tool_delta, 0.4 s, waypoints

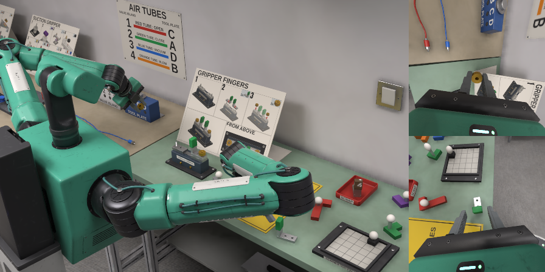R 147 1045 1339, 53 79 -30, -50 0 -87, 50. L -302 944 1899, 32 81 49, 67 -56 49, 24. Base. Camera 1128, -3 50 87, 100 6 0

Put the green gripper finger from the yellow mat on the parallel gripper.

R491501539500500500500 L500500500500500500476 B500500500
